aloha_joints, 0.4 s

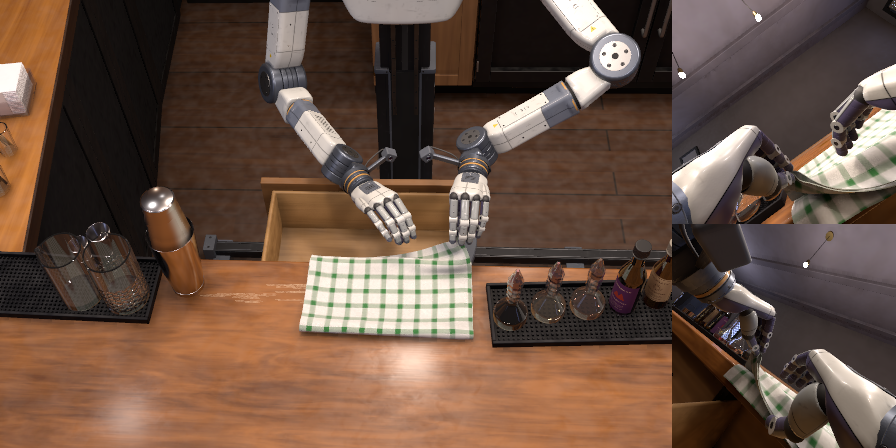R joints 12 12 -31 92 64 -4 -48, 605 11 1069, 69 47 -56, 46 31 83, 55, tips 15 12 124, 21 81 125, 4 82 125, -13 82 121, -27 85 109. L joints 63 40 -104 102 -44 -66 118, 637 113 1112, 82 -12 -56, -55 9 -83, 0, tips 14 -38 126, 19 -52 126, 2 -50 127, -13 -47 122, -27 -49 109. Torso joints 900. Base. Camera 1639 40 2453, -61 -10 -79, -7 100 -7
[1.108, 0.694, -1.813, 1.781, -0.764, -1.160, 2.057, 0.00, 0.014, -0.038, 0.126, 0.019, -0.052, 0.126, 0.002, -0.050, 0.127, -0.013, -0.047, 0.122, -0.027, -0.049, 0.109, 0.204, 0.211, -0.546, 1.610, 1.121, -0.072, -0.830, 0.57, 0.015, 0.012, 0.124, 0.021, 0.081, 0.125, 0.004, 0.082, 0.125, -0.013, 0.082, 0.121, -0.027, 0.085, 0.109, 0.900, 0.000, 0.000, 0.000]

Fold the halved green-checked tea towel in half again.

[1.129, 0.683, -1.799, 1.772, -0.734, -1.142, 2.039, 0.00, 0.019, -0.075, 0.108, 0.020, -0.033, 0.117, 0.005, -0.038, 0.120, -0.013, -0.047, 0.122, -0.027, -0.049, 0.109, 0.204, 0.211, -0.544, 1.610, 1.120, -0.074, -0.831, 0.58, 0.015, 0.011, 0.124, 0.021, 0.081, 0.125, 0.004, 0.082, 0.125, -0.012, 0.083, 0.121, -0.027, 0.085, 0.109, 0.900, 0.000, 0.000, 0.000]
